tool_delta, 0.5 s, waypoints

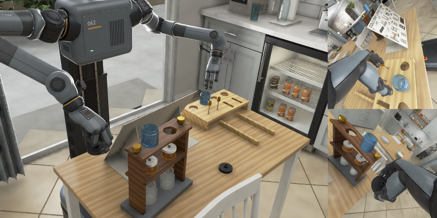R -189 628 832, 0 100 0, 89 0 -46, 48, tips 17 12 123, 26 76 125, 6 77 124, -14 43 56. L 264 746 1547, 0 100 0, 22 0 98, 77, tips 17 0 124, 28 -93 125, 6 -93 125, -13 -40 66. Base. Camera 937, 2 51 86, 100 -3 0

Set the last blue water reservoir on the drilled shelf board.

R500500500500500500485t501517498i500493499m500491497r500500500 L516518528500501499501t500500500i500500500m500500501r500500500 B500500500
